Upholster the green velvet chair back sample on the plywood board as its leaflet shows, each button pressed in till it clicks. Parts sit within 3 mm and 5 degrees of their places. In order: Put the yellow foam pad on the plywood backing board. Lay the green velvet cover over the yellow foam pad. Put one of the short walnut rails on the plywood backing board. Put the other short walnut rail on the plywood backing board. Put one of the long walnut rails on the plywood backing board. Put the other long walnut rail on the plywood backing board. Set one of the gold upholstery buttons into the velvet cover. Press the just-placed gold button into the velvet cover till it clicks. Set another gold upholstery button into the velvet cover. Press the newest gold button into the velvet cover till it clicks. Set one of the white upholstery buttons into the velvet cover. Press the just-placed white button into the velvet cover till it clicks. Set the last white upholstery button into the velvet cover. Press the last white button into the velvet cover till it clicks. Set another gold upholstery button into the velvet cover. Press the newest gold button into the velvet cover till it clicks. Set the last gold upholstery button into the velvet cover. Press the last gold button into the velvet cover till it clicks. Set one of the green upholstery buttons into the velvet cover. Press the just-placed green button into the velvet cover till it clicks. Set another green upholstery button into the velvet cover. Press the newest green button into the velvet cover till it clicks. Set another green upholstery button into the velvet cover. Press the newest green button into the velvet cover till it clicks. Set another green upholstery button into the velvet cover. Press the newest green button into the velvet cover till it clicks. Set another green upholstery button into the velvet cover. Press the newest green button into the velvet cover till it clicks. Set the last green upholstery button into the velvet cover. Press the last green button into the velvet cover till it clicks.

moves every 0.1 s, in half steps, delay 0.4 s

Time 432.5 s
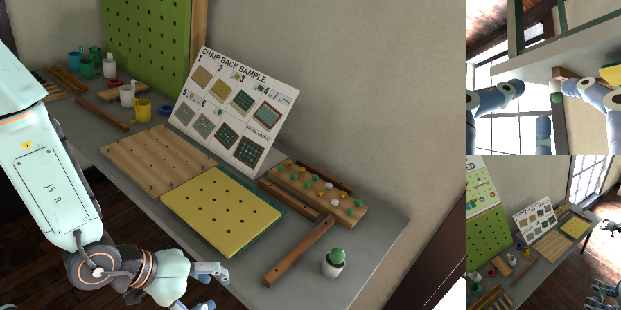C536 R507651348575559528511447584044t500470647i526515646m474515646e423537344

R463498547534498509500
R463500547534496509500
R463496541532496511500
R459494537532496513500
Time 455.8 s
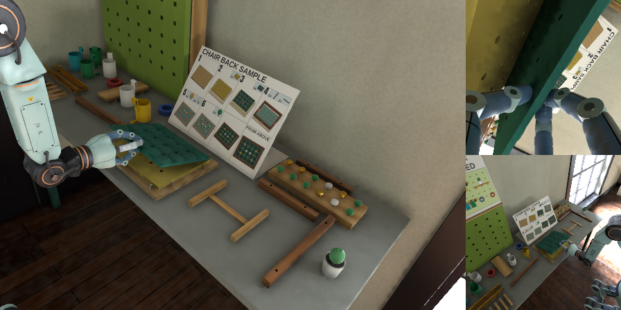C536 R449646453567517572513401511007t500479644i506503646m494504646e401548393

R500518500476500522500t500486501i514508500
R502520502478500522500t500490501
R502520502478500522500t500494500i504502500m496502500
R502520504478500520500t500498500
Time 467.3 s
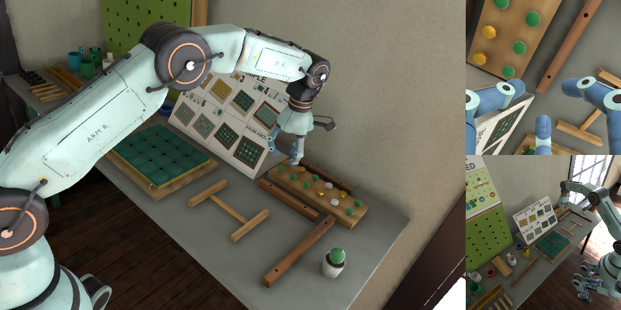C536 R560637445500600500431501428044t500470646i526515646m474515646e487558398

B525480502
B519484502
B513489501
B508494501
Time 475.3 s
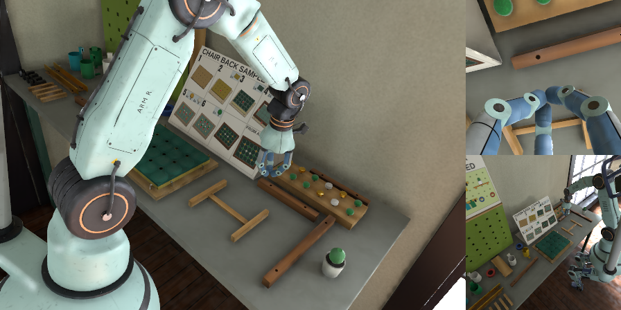C536 R539646436500600503512503401001t500495647i509505648m490506647e484529394

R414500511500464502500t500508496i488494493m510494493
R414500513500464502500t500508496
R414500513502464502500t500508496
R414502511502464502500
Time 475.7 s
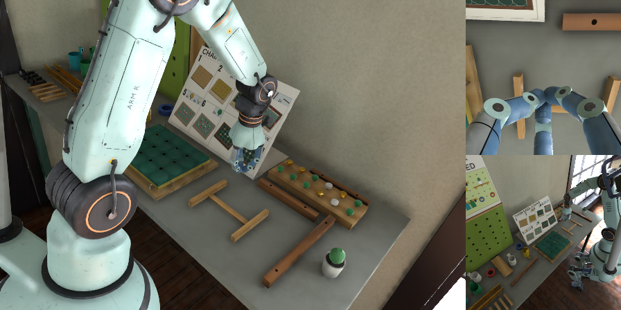C536 R519647438499600504538504408000t500494647i508504648m492504648e475525391

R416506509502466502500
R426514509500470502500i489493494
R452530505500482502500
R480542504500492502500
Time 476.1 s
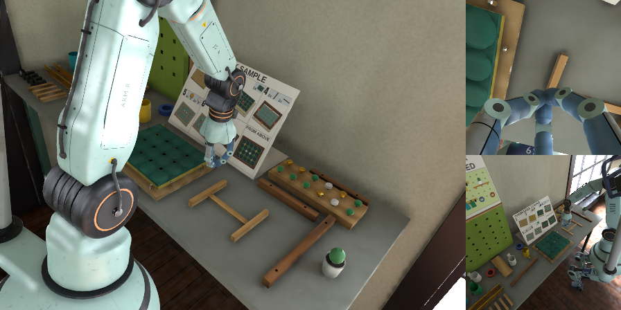C536 R500647440498600504562504422000t500495647i507504647m493504647e468522388

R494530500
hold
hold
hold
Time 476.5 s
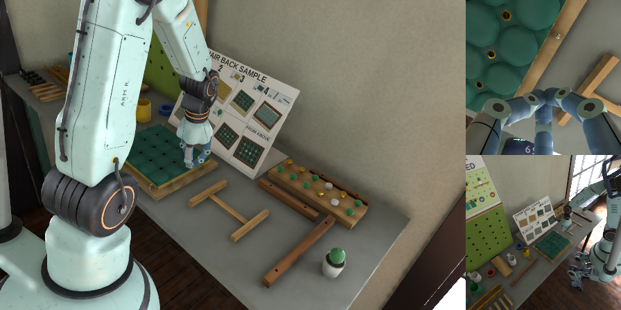C536 R489653442497600503573504432000t500495647i507504648m493504647e468523390

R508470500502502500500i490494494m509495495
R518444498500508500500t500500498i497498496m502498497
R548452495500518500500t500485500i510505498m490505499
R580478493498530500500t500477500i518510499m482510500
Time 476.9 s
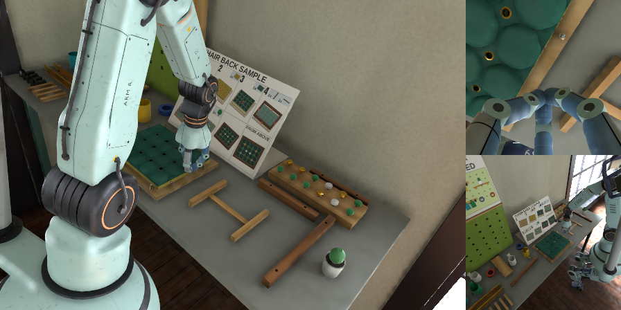C536 R489654441497600503573505432000t500495647i507504648m493504647e468523391

R594492494498536500500t500480500i518511500m482511500
R594498492498536500500t500486500m487508501
R594500492498536498500
R596502494498536498500
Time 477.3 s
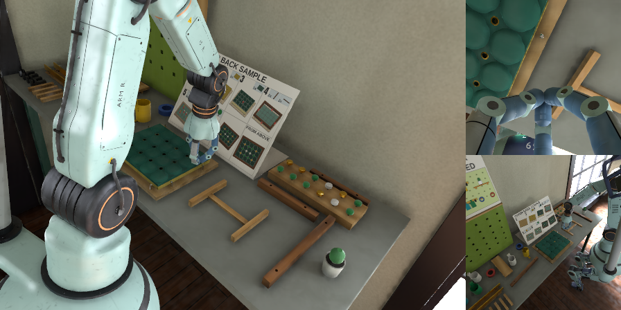C536 R499645440497600504564505423015t500484647i513507646m486508646e467522386

R596502496498536498500
R596502496498536498500
R594500496498536498500
R592500498498536498500
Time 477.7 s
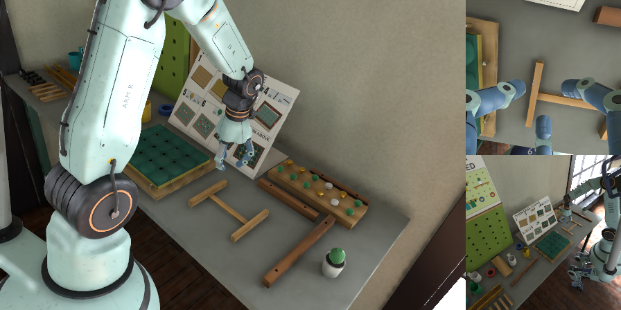C536 R517645439497600504543504410044t500470647i526515646m474515646e472524390

R594500502498536498500
R594500502498536498500
R596500506500536498500
R596500510500536498500
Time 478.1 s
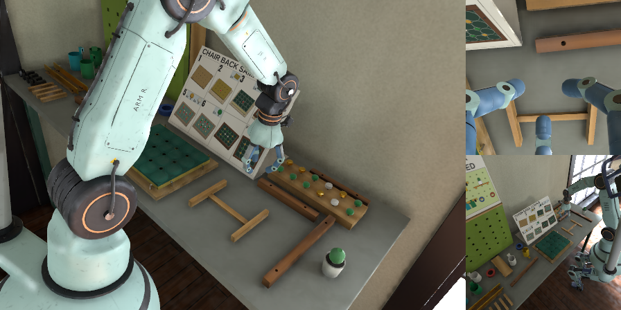C536 R540645438498600503514503401045t500470647i526515646m474515647e485530395

R596502512498536498500
R594502514498536498500
R592500516500536498500
R592498518500536498500
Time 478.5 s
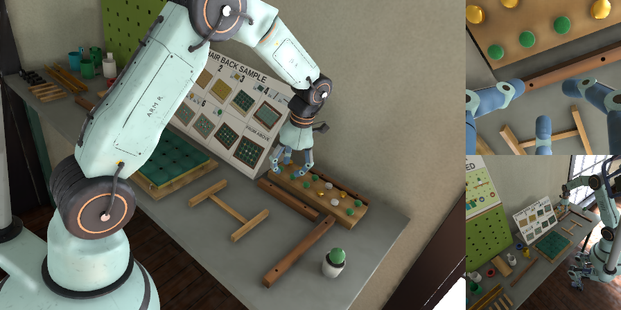C536 R561645439499600502486502401045t500470647i526515646m474515647e497538399

R592500518500536500500
R596502518498536500500
R594508516498534498500
R588516515500532498500
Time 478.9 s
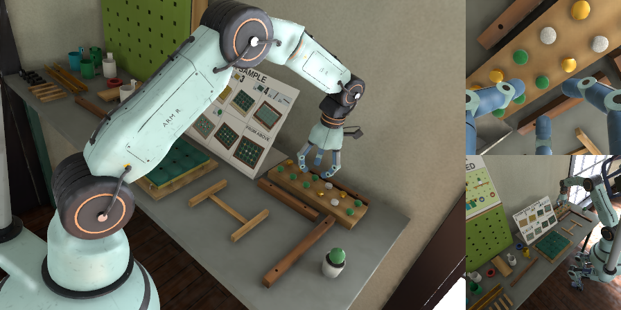C536 R582645442500600501460501408045t500470647i526515646m474515647e511550403

R562534511500522498500
R530548505500512498500
R510534502
hold
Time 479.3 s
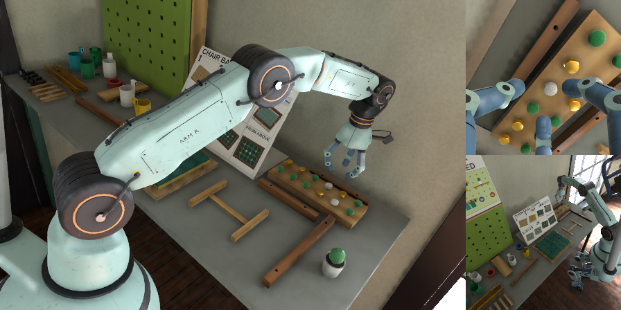C536 R602646445500600500437500422045t500470647i526515646m474515647e526573405

hold
hold
R490520508
R480538514
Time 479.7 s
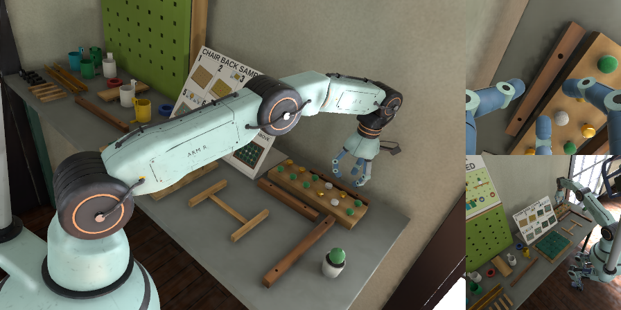C536 R606653446500600500433500426045t500470647i526515646m474515647e529581406

R482538512
R492532506
R498524504
R502516506
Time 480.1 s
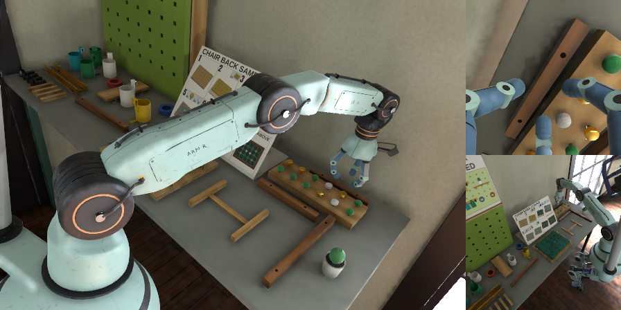C536 R604657447500600500433500426045t500470647i526515646m474515647e528580407

R506506508
R508502508
R508502510
R508502510
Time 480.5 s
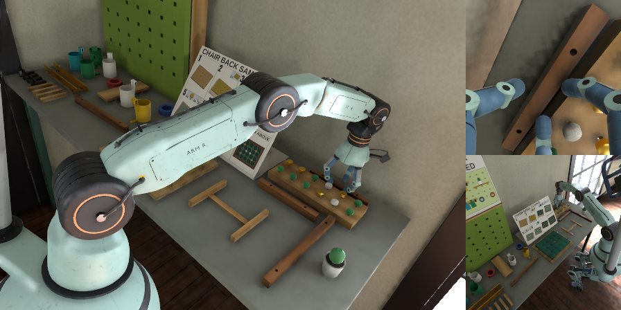C536 R603662449500600500433500426045t500470647i526515646m474515647e528582408

hold
hold
hold
R498502498
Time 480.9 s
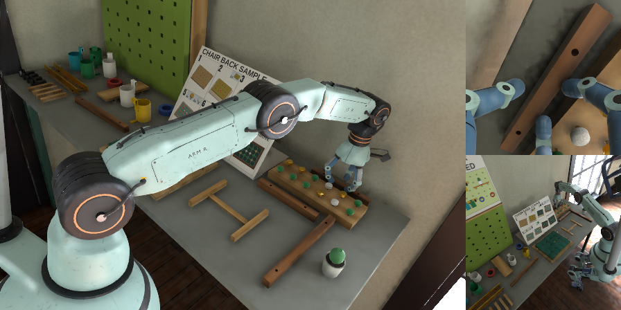C536 R605663451500600500433500426045t500470647i526515646m474516647e529587409

R496506496
R496510496
R498512498
R500508500
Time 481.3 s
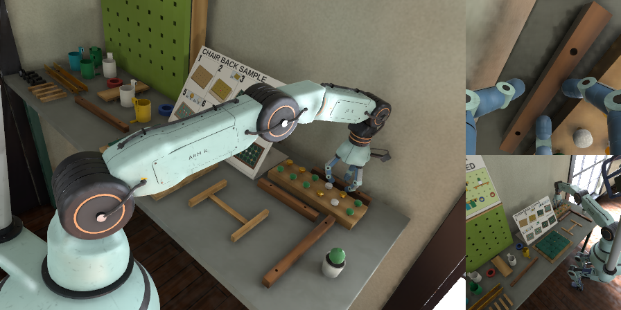C536 R605663451500600500433500426045t500470647i526515646m474515647e529587409

hold
hold
hold
Rt500505500i496498500m504497500
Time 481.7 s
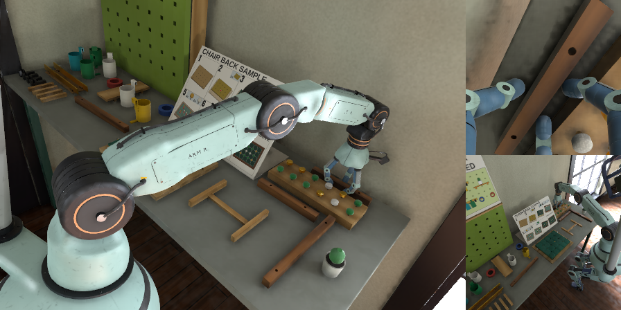C536 R604665450500600500433500426045t500470647i526515646m474515647e529586409

hold
Rt500505500i496497500m504497500
Rt500505500i496497500m504498500
Rt500505500m504498500
Rt500505500i496498500m505498500
Rt500503500i496498500m505497500
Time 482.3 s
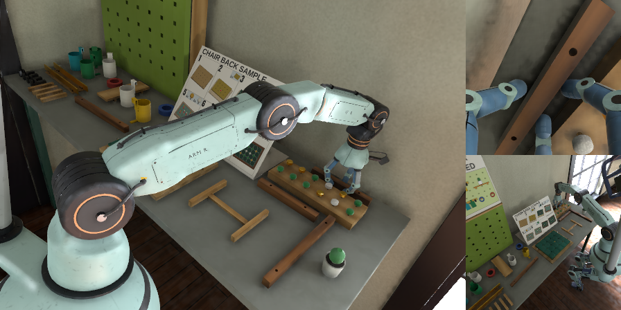C536 R604665450500600500433500426037t500474647i523514646m477513647e529586409

Rt500499500i496497500m500499500
R500502500i496497500
Ri496497500
Ri498498500
